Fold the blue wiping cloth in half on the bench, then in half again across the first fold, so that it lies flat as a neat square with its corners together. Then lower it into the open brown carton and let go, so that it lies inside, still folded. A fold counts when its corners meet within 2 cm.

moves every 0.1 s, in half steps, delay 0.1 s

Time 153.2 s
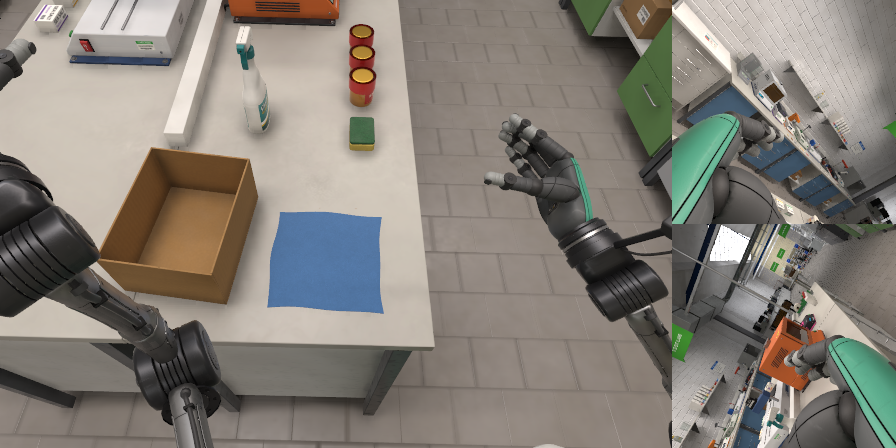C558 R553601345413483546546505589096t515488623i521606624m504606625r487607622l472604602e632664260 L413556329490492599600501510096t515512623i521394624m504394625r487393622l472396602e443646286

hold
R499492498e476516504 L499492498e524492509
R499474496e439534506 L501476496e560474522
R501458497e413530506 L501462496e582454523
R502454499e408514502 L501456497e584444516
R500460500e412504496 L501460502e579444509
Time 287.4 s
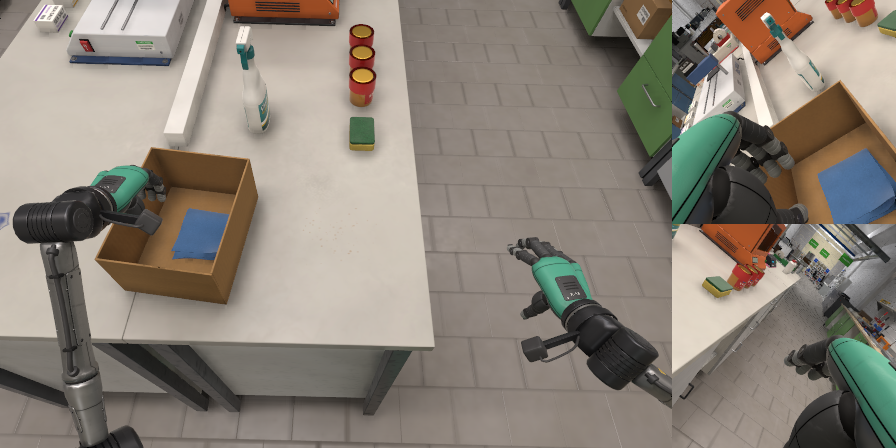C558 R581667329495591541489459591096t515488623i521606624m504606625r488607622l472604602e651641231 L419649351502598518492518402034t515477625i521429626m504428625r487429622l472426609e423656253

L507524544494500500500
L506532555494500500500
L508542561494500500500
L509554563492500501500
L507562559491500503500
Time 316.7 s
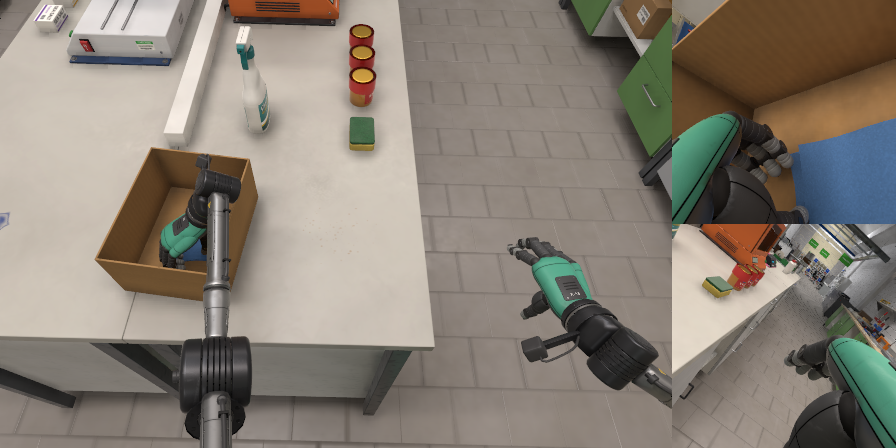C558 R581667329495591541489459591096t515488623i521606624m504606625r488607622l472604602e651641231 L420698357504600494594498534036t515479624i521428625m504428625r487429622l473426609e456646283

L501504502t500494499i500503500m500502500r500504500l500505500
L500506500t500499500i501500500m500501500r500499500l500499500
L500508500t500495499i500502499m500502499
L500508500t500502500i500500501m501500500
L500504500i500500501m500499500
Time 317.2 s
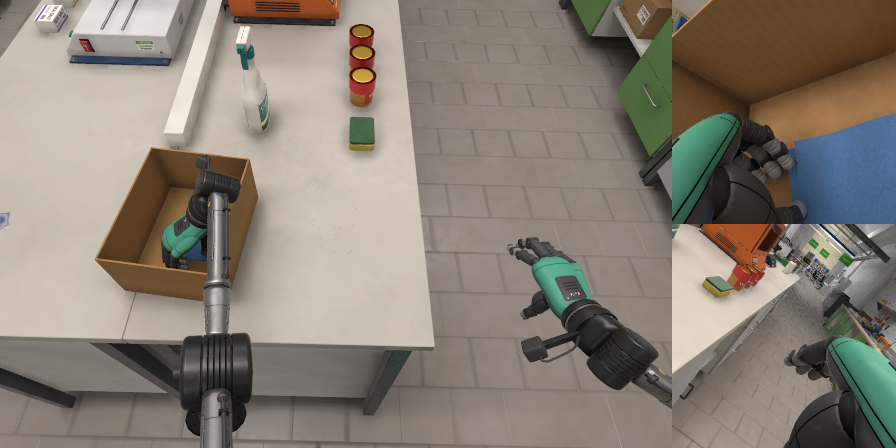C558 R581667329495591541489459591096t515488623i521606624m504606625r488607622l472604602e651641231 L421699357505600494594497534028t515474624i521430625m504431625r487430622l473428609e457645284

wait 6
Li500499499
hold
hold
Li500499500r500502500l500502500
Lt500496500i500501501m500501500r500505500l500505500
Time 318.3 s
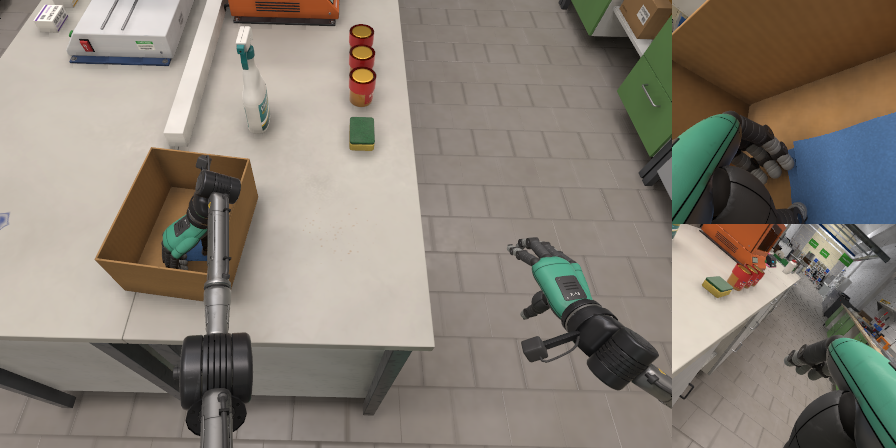C558 R581667329495591541489459591096t515488623i521606624m504606625r488607622l472604602e651641231 L421699357505600494594497534032t515476624i521430625m504429625r487430622l473427609e457645284

Lt501491499i500503500m500502500
Lt501490498i500505499m500503499
Lm500503499r500502500l500503500
Lt500499500i500502500m500502500r500502500
Lt499503501i500500501
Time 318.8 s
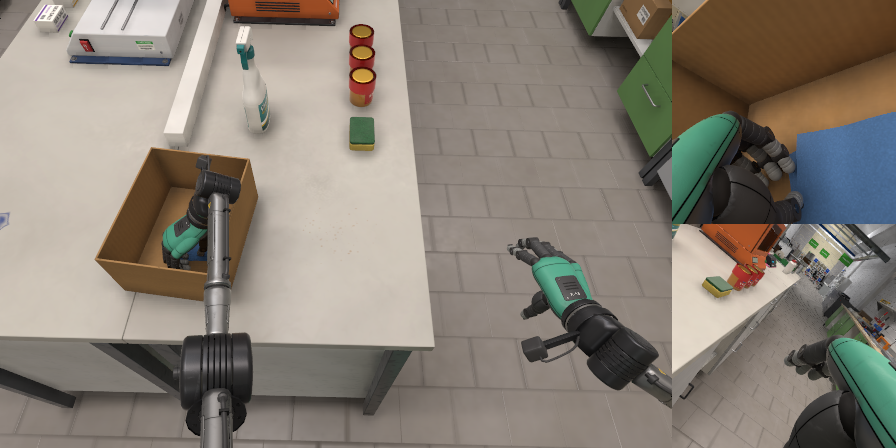C558 R581667329495591541489459591096t515488623i521606624m504606625r488607622l472604602e651641231 L421700357505600494594497534018t516467622i521434624m504433624r487435622l473433609e457645284

Lt499504502i500499501r500502500l500501500
Ll500502500
Li500500501m500501500r500502500
Lr500502500l500502500
Li500501500m500501500l500502500
Lm500501501r500502500l500502500
Lm500501500
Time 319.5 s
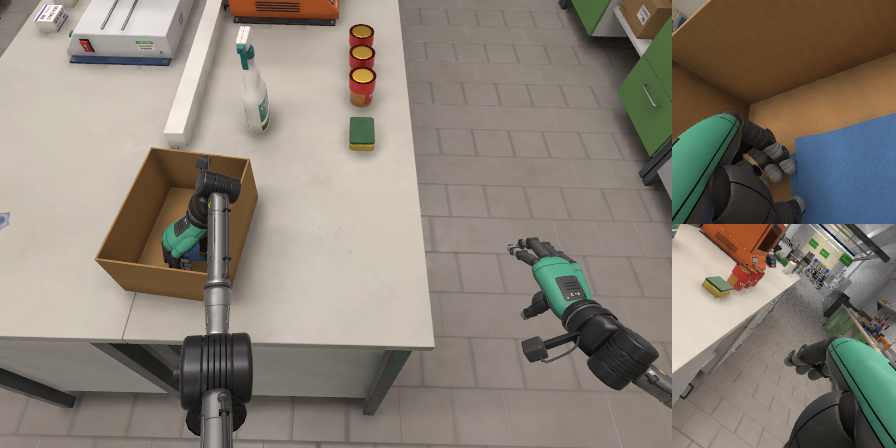C558 R581667329495591541489459591096t515488623i521606624m504606625r488607622l472604602e651641231 L421699357505600494594497534021t515470624i521435625m504435625r487440622l472438609e457645284

hold
Lm500501500
L502504499
hold
Ll500501500
hold
hold
L500500500
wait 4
L500500500r500501500
hold
hold
hold
Lr500499500l500499500
Lt500504500i500497500m500496500r500494500l500494500
Lt500509500i500492500m500491500r500491500l500490501
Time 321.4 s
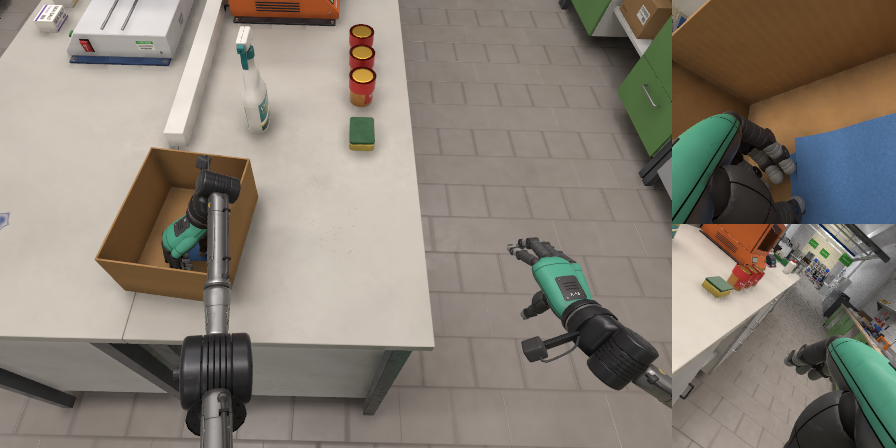C558 R581667329495591541489459591096t515488623i521606624m504606625r488607622l472604602e651641231 L421699357505600494594497534021t515471624i521435625m504436625r488440622l472438609e457645284

Lt500511500i500491500m500490500r500489500l500489500
Lt500509500i500492500r500490500l500490500
Li500494500r500492500l500493499
Lt500502500i500495500
hold
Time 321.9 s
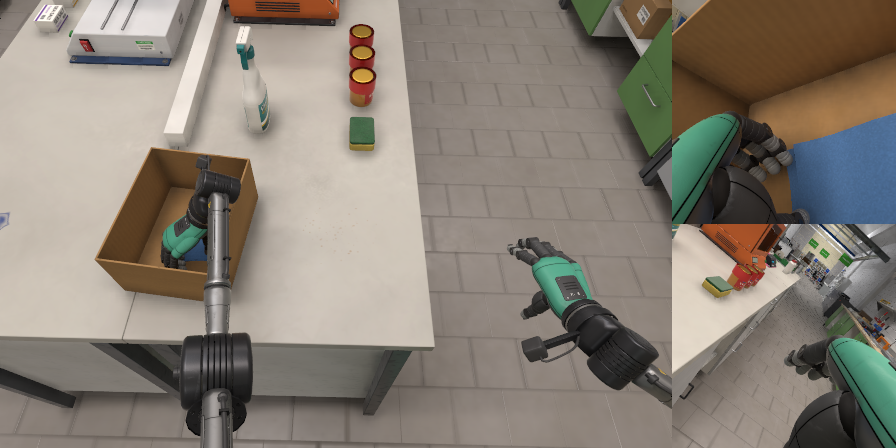C558 R581667329495591541489459591096t515488623i521606624m504606625r488607622l472604602e651641231 L421699357505600494594497534042t515482624i521424625m504425625r487425622l472423609e457645284

Li500498501
Lt500499500
Li500500501
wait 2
Li500501500
hold
Li500501499
Lt500503500i500498499m500497500r500497500l500497500
L504504501t500506500i500494499m500494500r500495500l500495500
L510504503t500505500i500494500m500495500
L509504501t500504500i500495500
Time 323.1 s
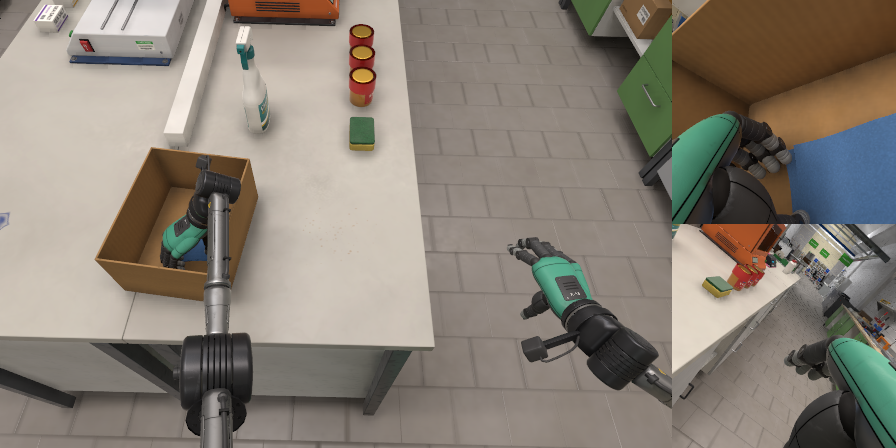C558 R581667329495591541489459591096t515488623i521606624m504606625r488607622l472604602e651641231 L421699357505600494594497534047t515484624i521422625m504422625r487421622l472419609e457645284

Ll500499500
L500504500t500502501
Li500499501
Lt501502500
Li500500501
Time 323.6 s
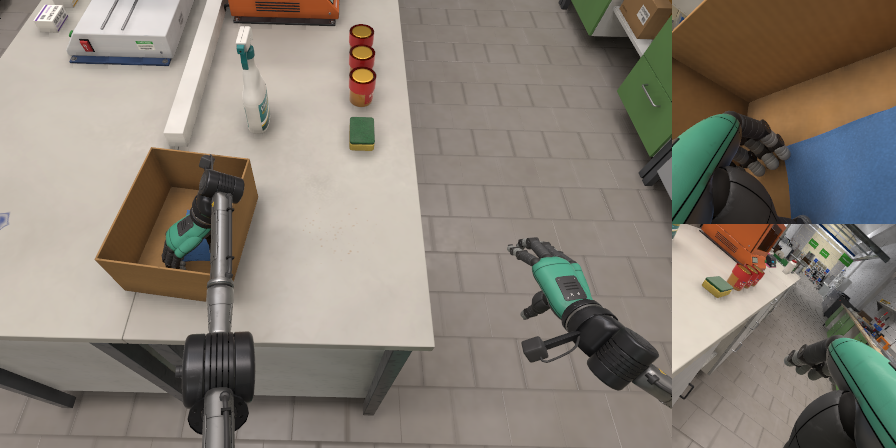C558 R581667329495591541489459591096t515488623i521606624m504606625r488607622l472604602e651641231 L422699357505600495594497534053t515487625i521418625m504419625r487419622l472417609e458645284

hold
hold
hold
Lt500499500i500501500
hold
hold
hold
Li500501500
Lt500499500
Li500502500
hold
Lt500499500
hold
hold
Lt500498500
Li500502500
Li500503500
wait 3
Li500503499
Lt499500500
hold
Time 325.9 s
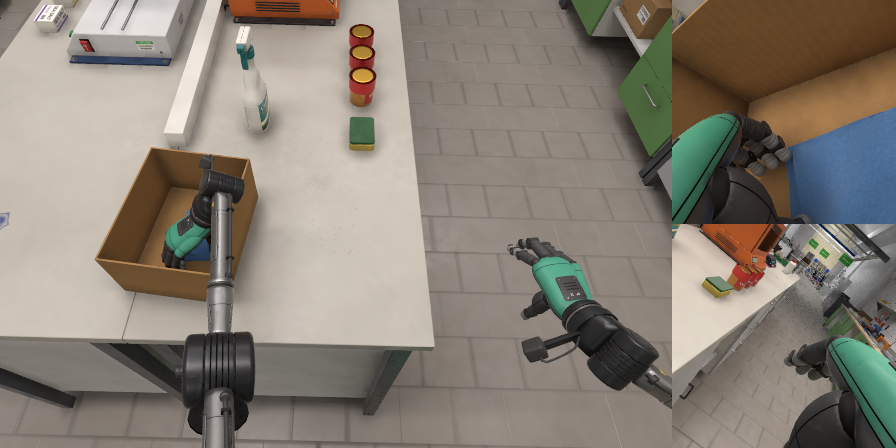C558 R581667329495591541489459591096t515488623i521606624m504606625r488607622l472604602e651641231 L422699357505600494594497534052t515486624i521420625m504419625r487419622l472417609e458645284

L500494500
L500480500500502500500i500501501
L496460499500506500500i500499501
L496442499503510501500t501500500
L496436501503518501500i500499500
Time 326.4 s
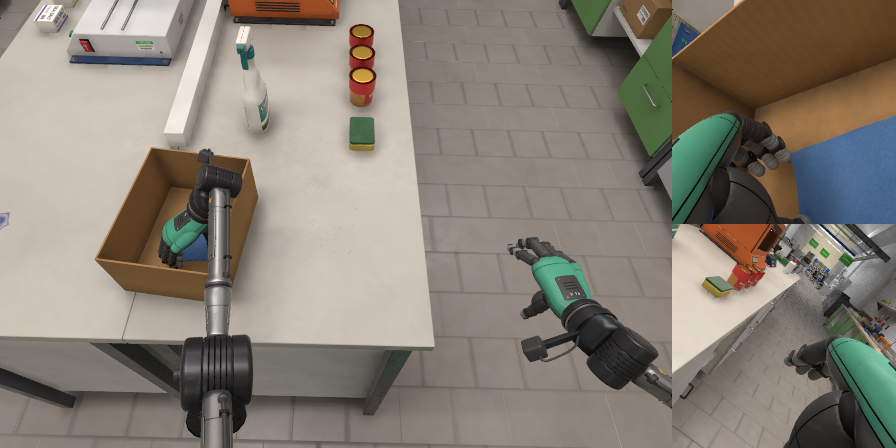C558 R581667329495591541489459591096t515488623i521606624m504606625r488607622l472604602e651641231 L422693358505600495595497531052t514487624i521421625m504419625r487419622l472417609e457646284

L494436502503526503500i500499500
L491442503505532502500
L491452503505534502500
L492460501503534503500
L496464499503534503500
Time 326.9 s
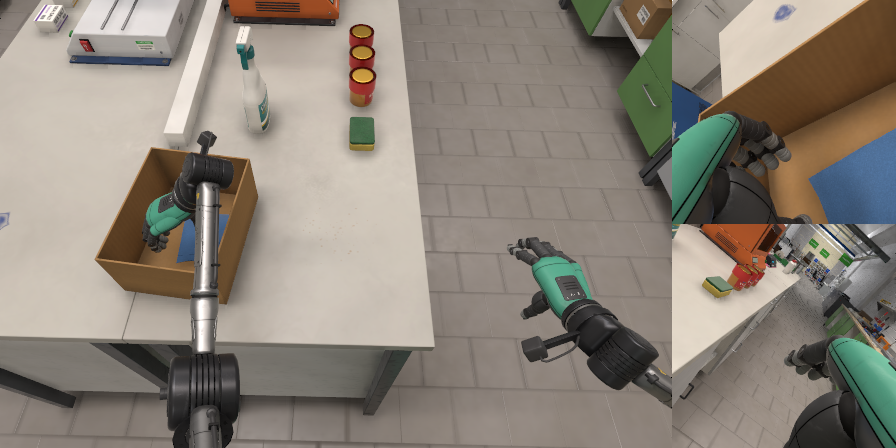C558 R581667329495591541489459591096t515488623i521606624m504606625r488607622l472604602e651641231 L420678358502600498600499504052t515487624i521420625m504419625r487419622l472417609e452652279

L496466499503534503500
L496470499503536503500
L497474497503536501500
L496474495503534501500
L497474497503534503500
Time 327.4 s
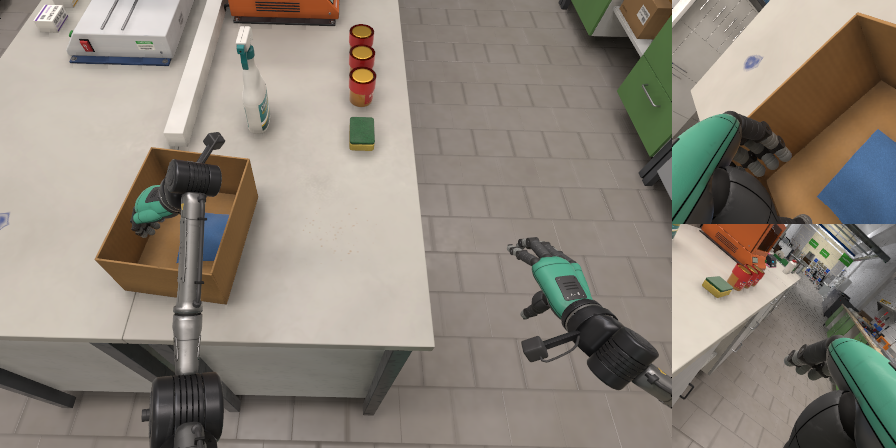C558 R581667329495591541489459591096t515488623i521606624m504606625r488607622l472604602e651641231 L419670358499600500596501471052t515487624i521420625m504419625r487419622l472417609e445656273

L497476497503534503500
L499478496503534501500
L498480494503534501500
L498480494503536501500e473504476
L497480492503536503500
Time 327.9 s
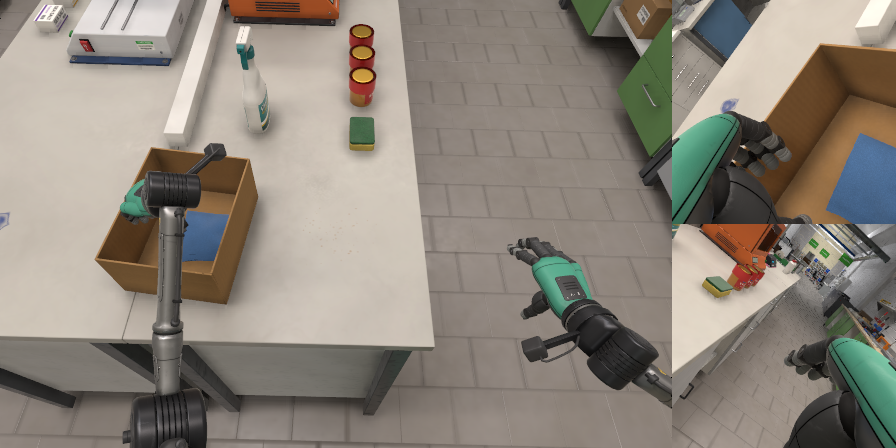C558 R581667329495591541489459591096t515488623i521606624m504606625r488607622l472604602e651641231 L419664357497600503581504441052t515487624i521420625m504419625r487419622l472417609e440658267

L497480492503534503500
L500480494503534501500
L500480494504534501500
L500480494505534502500
L499480492505534502500
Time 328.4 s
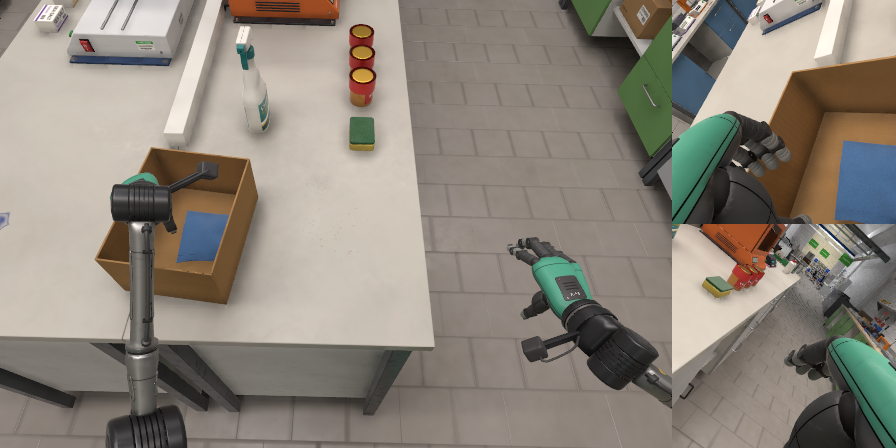C558 R581667329495591541489459591096t515488623i521606624m504606625r488607622l472604602e651641231 L419659356496600507557508418052t515487624i521420625m504419625r487419622l472417609e433659262

L499480492504536501500
L499482492504536501500
L499480492505534502500
L499480492505534502500
L499482492504534501500
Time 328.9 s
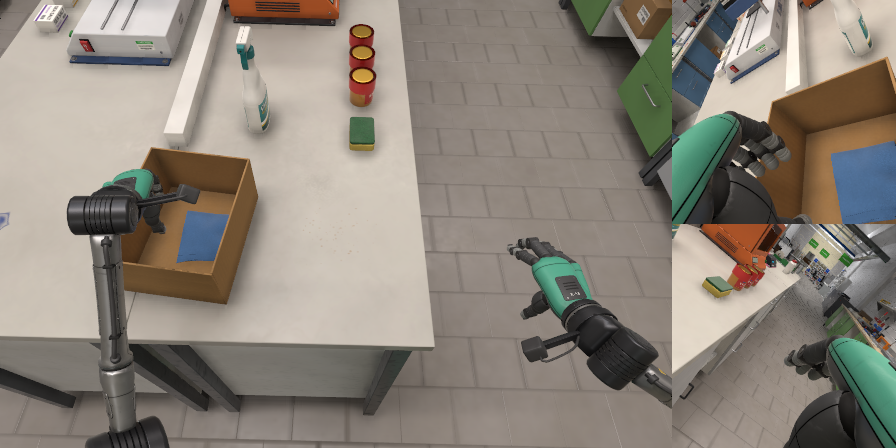C558 R581667329495591541489459591096t515488623i521606624m504606625r488607622l472604602e651641231 L419654354497599512526512404052t515487624i521420625m504419625r487419622l472417609e429659257

L499484492504532501500
L500484494504530501500
L500486494504526501500
L501488496504522501500
L501492496503516501500
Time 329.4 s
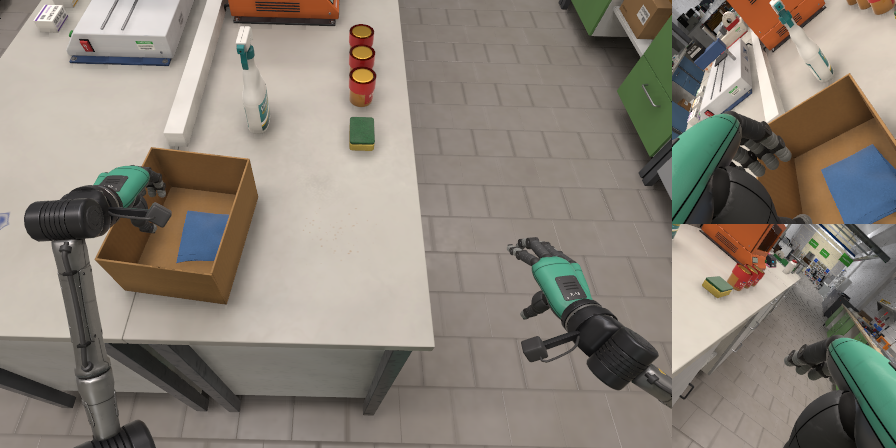C558 R581667329495591541489459591096t515488623i521606624m504606625r488607622l472604602e651641231 L419650352501599516498516401052t515487624i521420625m504419625r487419622l472417609e426657255

L501494497502510499500
L499496498500506500500
L499498498500502500500
hold
hold
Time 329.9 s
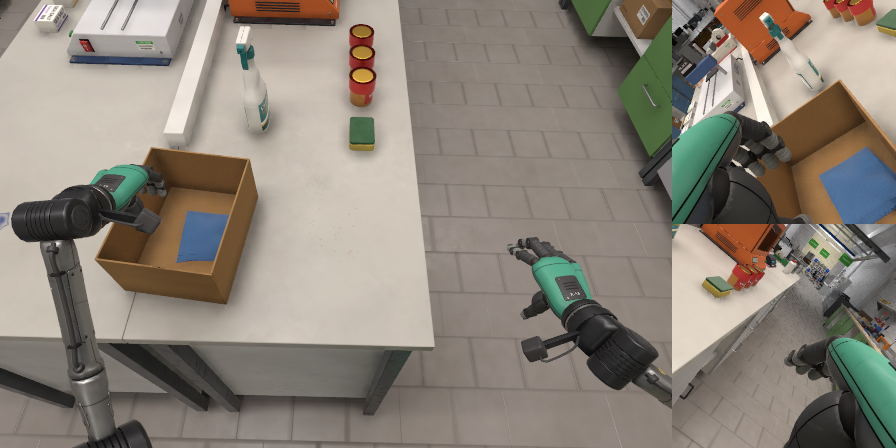C558 R581667329495591541489459591096t515488623i521606624m504606625r488607622l472604602e651641231 L419649351502599517491517402052t515487624i521420625m504419625r487419622l472417609e425656255

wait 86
L497494486506500500500t500501500i500499500m500499500r500499500l500499500
L497490472510500499500t500507500i500493500m500494500r500493500l500493500
L497486459516500499500t500512500i500488500m500488500r500488500l500489498
L496484453518500498500t500516500i500485500m500484500r500485499l500488496
L495486455516500499500t500516499i500484499m500483499r500487499l501491496
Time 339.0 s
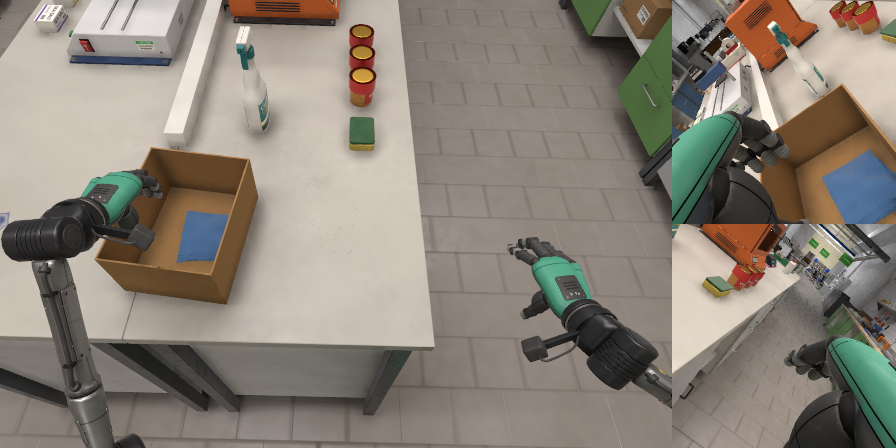C558 R581667329495591541489459591096t515488623i521606624m504606625r488607622l472604602e651641231 L419647347502597525491525404065t515493625i521413626m504413626r487412622l472409609e425661249

L495490461515500499500t500514499i500488499m500487500r500489500l499488494
L497492473510500499500i500493499m500492500
L499494484506500500500i500497499r500494500
L499498492
L499500496
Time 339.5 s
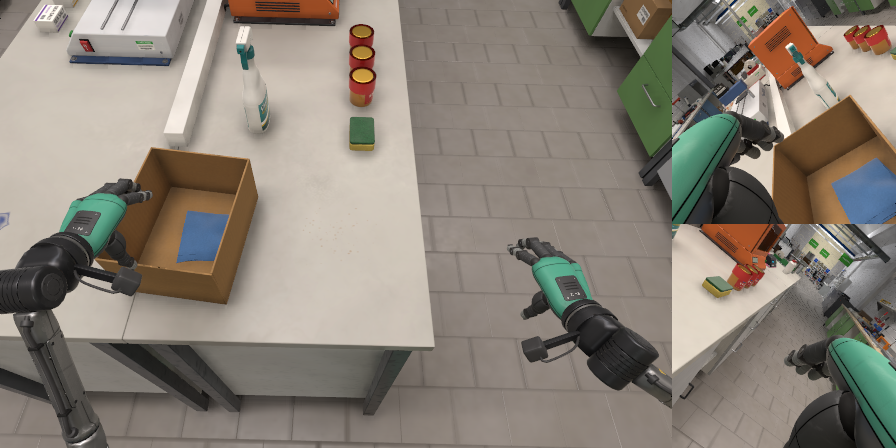C558 R581667329495591541489459591096t515488623i521606624m504606625r488607622l472604602e651641231 L418643338503593537492537408096t515512623i521395624m504394626r487395622l472399604e428667241

hold
hold
hold
hold
hold
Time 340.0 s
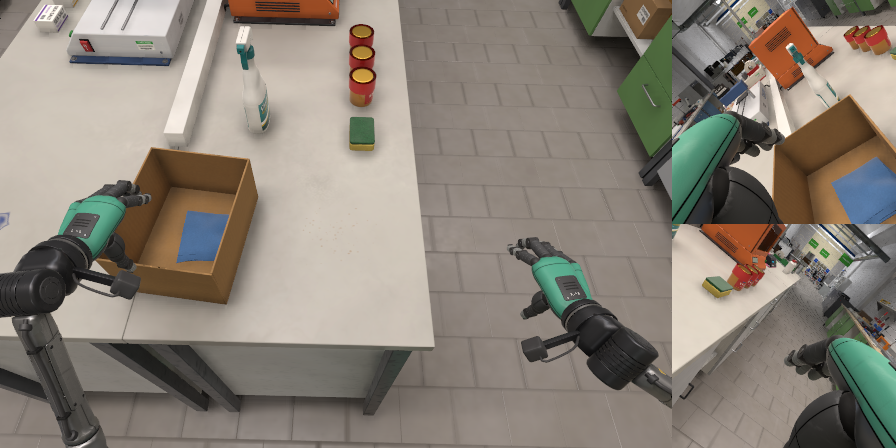C558 R581667329495591541489459591096t515488623i521606624m504606625r488607622l472604602e651641231 L418644338503593537491537407096t515512623i521397625m504394626r487393622l472399604e428667241

hold
hold
hold
hold
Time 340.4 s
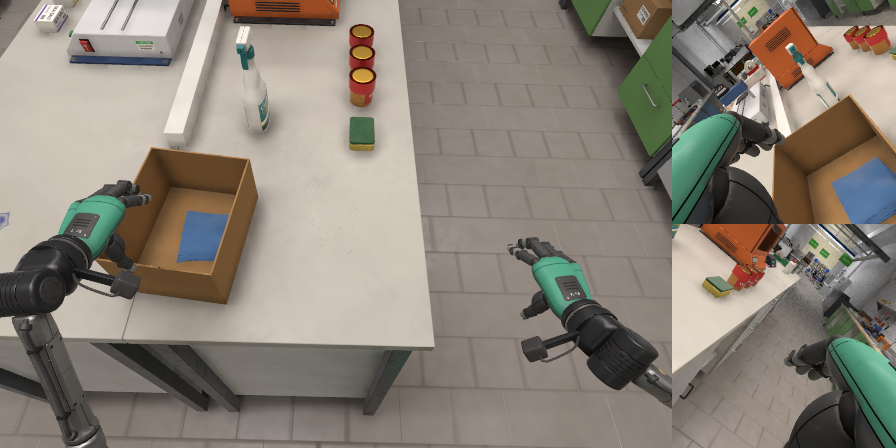C558 R581667329495591541489459591096t515488623i521606624m504606625r488607622l472604602e651641231 L418644338503593537491537407096t515512623i521397625m504394626r487393622l472398604e428667241

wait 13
Ll500498499
done
